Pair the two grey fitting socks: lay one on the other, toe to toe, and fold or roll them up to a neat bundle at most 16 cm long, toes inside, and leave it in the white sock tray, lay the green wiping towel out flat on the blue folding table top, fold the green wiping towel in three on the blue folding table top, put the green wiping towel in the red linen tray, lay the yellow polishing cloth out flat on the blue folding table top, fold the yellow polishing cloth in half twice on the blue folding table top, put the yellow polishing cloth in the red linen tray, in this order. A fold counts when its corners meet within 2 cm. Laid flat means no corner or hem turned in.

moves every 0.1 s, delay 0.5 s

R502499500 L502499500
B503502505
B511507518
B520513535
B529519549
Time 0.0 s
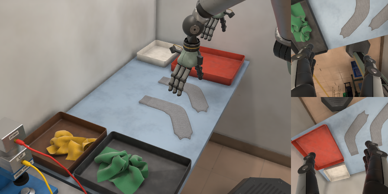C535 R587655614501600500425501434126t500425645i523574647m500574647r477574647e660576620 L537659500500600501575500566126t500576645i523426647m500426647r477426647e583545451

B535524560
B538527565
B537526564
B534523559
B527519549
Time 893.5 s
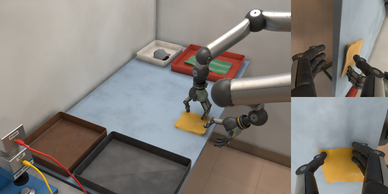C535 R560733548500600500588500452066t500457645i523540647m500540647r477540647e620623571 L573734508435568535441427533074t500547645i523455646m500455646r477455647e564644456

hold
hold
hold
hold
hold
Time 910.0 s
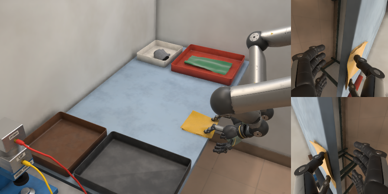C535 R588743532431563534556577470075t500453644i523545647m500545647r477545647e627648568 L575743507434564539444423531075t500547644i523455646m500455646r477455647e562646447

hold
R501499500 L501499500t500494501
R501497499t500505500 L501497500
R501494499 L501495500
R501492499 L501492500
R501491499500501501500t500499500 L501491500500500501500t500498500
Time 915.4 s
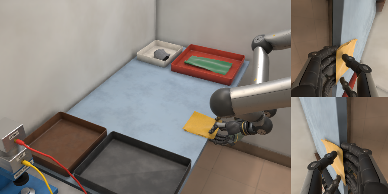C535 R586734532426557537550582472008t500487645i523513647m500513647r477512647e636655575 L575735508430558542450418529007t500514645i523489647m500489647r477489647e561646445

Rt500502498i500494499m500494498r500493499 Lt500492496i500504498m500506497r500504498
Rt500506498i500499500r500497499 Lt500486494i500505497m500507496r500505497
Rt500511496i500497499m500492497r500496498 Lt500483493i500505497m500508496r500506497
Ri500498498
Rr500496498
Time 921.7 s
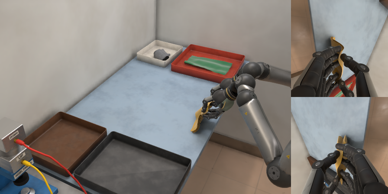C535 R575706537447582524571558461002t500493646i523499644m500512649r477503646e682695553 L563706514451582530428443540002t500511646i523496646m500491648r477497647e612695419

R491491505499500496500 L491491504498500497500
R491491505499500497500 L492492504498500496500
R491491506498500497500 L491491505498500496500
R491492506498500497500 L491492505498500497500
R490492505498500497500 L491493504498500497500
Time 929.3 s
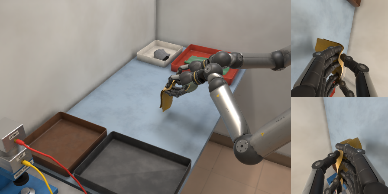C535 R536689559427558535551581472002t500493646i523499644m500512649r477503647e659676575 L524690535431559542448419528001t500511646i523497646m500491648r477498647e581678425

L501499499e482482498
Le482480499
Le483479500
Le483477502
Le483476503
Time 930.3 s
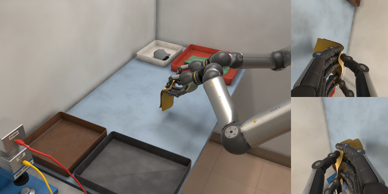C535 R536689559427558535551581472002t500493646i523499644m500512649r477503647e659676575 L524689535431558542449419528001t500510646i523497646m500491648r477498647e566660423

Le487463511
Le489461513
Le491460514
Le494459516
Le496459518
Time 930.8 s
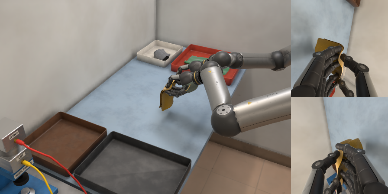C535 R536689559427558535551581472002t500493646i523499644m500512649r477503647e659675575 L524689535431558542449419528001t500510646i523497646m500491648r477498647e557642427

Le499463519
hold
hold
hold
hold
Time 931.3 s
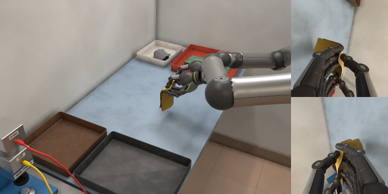C535 R536689559427558535551581472002t500493646i523499644m500512649r477503647e659675575 L524689535431559542448419528001t500510646i523497646m500491648r477498647e553620434

hold
hold
Re498494505
Re496487512
Re494483514
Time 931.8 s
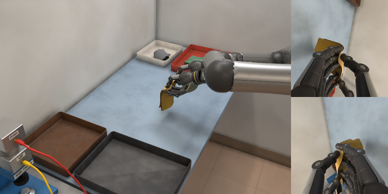C535 R536689559427558535551581472002t500493646i523499644m500512649r477503647e659676575 L524689535431559542448419528001t500510646i523497646m500491648r477498647e553615437

R501499500e492482514
Re491481513
Re490480513
Re488478512
Re487477511
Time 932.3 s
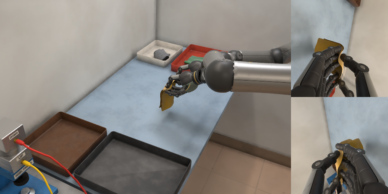C535 R536689559426558535551582472002t500493646i523499644m500512649r477503647e658671580 L524689535431559542448419528001t500510646i523497646m500491648r477498647e553615437

Re487474510
Re486472509
Re484468509
Re484467507
Re484465505
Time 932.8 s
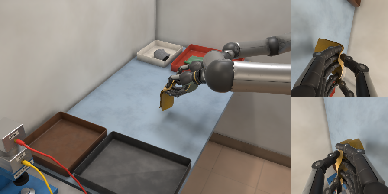C535 R536689559426557535550582472002t500493646i523499644m500512649r477503647e652659587 L524689535431559542448419528001t500510646i523497646m500491648r477498647e553615437

Re483463503
Re483461501
Re483460498
Re482459495
Re482459491
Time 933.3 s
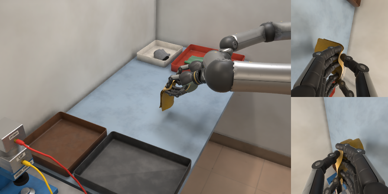C535 R536689559426558535550582472002t500493646i523499644m500512649r477503647e645641592 L524689535431559542448419528001t500510646i523497646m500491648r477498647e553615437

R501498499500500500500e487469492
hold
hold
hold
R501499500
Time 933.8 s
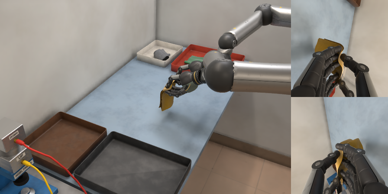C535 R536689559426558535550582472001t500493646i523499644m500512649r477503647e636619590 L524690535431559542448419528001t500510646i523497646m500491648r477498647e553615437

hold
hold
hold
hold
hold
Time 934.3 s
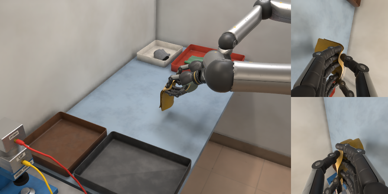C535 R536689559426558535551582472001t500493646i523499644m500512649r477503647e634616590 L524689535431559542448419528001t500510646i523497646m500491648r477498647e553615437

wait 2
R503498500499501499500 L502498500499502499500
R505497500498503498500 L503497501498504498500
R507496500497505497500 L504497502498505497500
R509496499497506496500 L504497503497506496500
R510496500497507496500 L504496504497507496500
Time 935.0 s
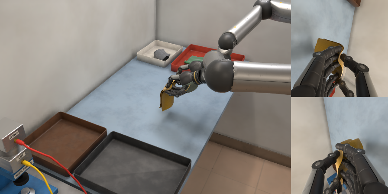C535 R536689559426558535551582472001t500493646i523499644m500512649r477503647e634616590 L524689535431559542448419528001t500510646i523497646m500491648r477498647e553615437

R509496501497507496500 L504495504497507496500
R509496501497507495500 L505495505496507496500
R509496501496507495500 L506496505496507496500
R509496501496507496500 L506496505497507496500
R509496501497507496500e492491493 L505496504497507496500
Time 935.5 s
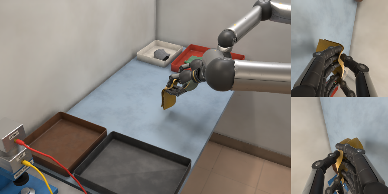C535 R540688559432563538552578465001t500493646i523499644m500512649r477503647e633617588 L526689537438564545447423536001t500510646i523497646m500491648r477498647e553612435

R509495501497507496500 L505496504497507496500
R509495501497507495500e493489493 L505496503496507495500
R510496500496507495500e494487493 L505496504496507495500
R510496500496507496500 L505496505497507496500e501494505
R510497500497507496500e495486493 L505497505497506496500
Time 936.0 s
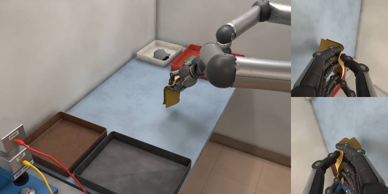C535 R544687560443571541553570452001t500493646i523499644m500512649r477503647e630616585 L528687539449571548447430548001t500510646i523497646m500491648r477498647e553609435

R509495500497507496500e495481492 L504495505497506496500
R509497500496507496500e497484494 L505498504496507496500
R509497500495507496500e499489497 L506497504495507497500
R509495501495507497500e500489498 L506495506495507498500
R509497501495507497500 L506498505495507497500
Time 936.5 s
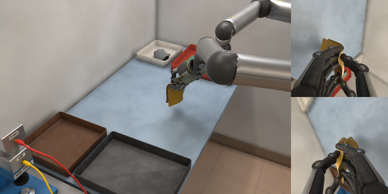C535 R550685560455578543551562440001t500493646i523499644m500512649r477503647e627608582 L531685542463579549449439560001t500510646i523497646m500491648r477498646e553605436

R508497500495506497500e500493498 L506497505495507497500
R507496500495507497500 L505496505495507498500
R509497499495507497500e500493499 L505497505495507498500
R509498500495507497500 L505497505495506497500
R508497501495507498500e501494500 L505497505495506497500
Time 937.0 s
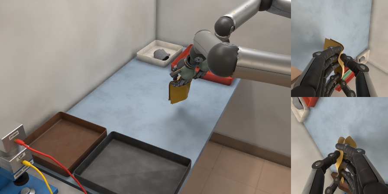C535 R554684561465584541547554430001t500493646i523499644m500512649r477503647e627602580 L533685545473584546453446570001t500510646i523497646m500491648r477498646e554603440

R509498500495506498500 L506497505495507497500
R509496500495506497500e502494500 L506497505495507498500
R509497500495507497500 L506497505495507498500
R508496500495507497500e501494500 L506497505495507498500
R508497501495507497500 L505497505495506497500
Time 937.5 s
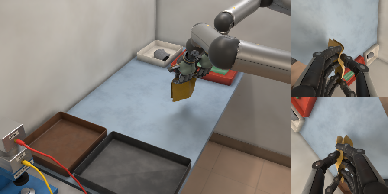C535 R558683561475589537540545420001t500493646i523499644m500512649r477503647e627598580 L535683548483590541460456580001t500510646i523497646m500491648r477498646e556600448

R507497500496505498500e501493499 L505498503496505498500
R506499499498503499500 L504499502497504499500
R504498499499502500500
hold
R501499499 L501499499
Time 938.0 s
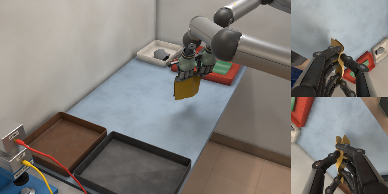C535 R562681561484594530530534411001t500494646i523499644m500512649r477503647e629594581 L538682551493594533470467589001t500510646i523497646m500491648r477498646e560598457

hold
hold
hold
B503500496
B509500487
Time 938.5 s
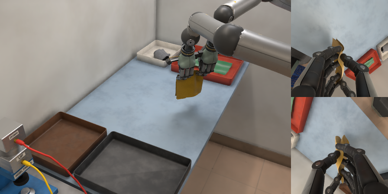C535 R564681561486595528527531409001t500494646i523499644m500512649r477503647e630593581 L539682552495595531473469591001t500510646i523497646m500491648r477498646e561597459

B516500478
B522499469
B529498460
B534498452
B539498445
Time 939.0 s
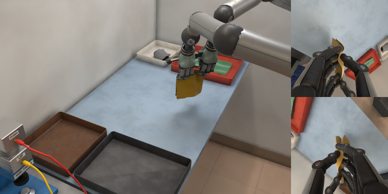C535 R565681565487595529525532408001t500494646i523499644m500512649r477503647e630593583 L540681556496595531476469592001t500510646i523497646m500491648r477498646e560597462

L501499499500500500500 B543498439
B546497434
L501499500 B548497431
B550496429
B550496429
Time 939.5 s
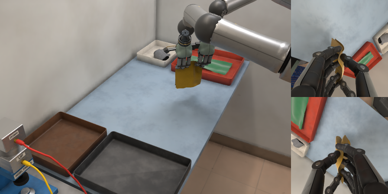C535 R567682590491595531511531406001t500494646i523499644m500512649r477503647e636593599 L541682586501595531490469595001t500510646i523497646m500491648r477498646e547597491

B551496428
B549497431
B546497435
B543497439
B538498445
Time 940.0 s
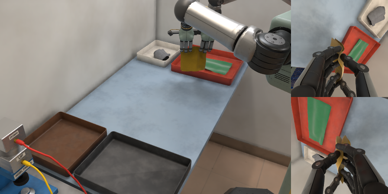C535 R582681631500595532486531406001t500494645i523499644m500512649r477503647e650593622 L556682634509595530515469594001t500510646i523497646m500491648r477498646e537597540

Rt500512494 B533498452
B528499460
B523499468
B516500478
B509500487
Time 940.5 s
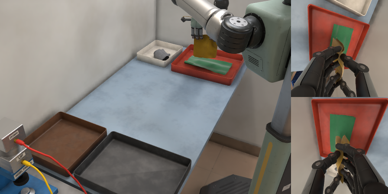C535 R604681665507595531464531412001t500494645i523499644m500512649r477503647e669593639 L580682673516595527537469588001t500510646i523497646m500491648r477498646e538597587

hold
hold
hold
hold
hold
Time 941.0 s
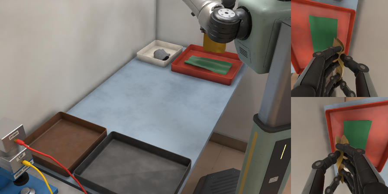C535 R617682678510595530455531416001t500494645i523499644m500513649r477503647e678593645 L593682689518595525546469583001t500510646i523497646m500491648r477498646e543597608

hold
hold
hold
hold
hold
